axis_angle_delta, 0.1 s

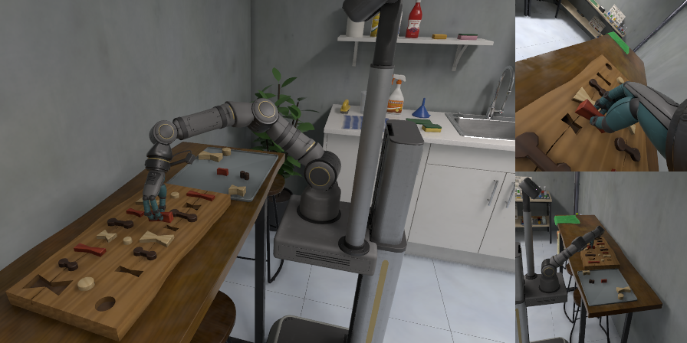R 448 348 86, -10 0 -100, 4 100 -1, 5, tips 12 29 104, 20 47 105, 5 48 105. Base. Camera -4 1012 580, 24 -87 -43, -96 -27 1

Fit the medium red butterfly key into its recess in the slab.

position: -0.3 1.6 -0.4; rotation: 0.89 -0.44 0.14 0.3; gripper: 0.0; thumb: 0.2 1.4 -0.5; index: -0.2 -0.8 -0.3; middle: 0.0 -0.5 -0.2
base: 0.0 0.0 0.0
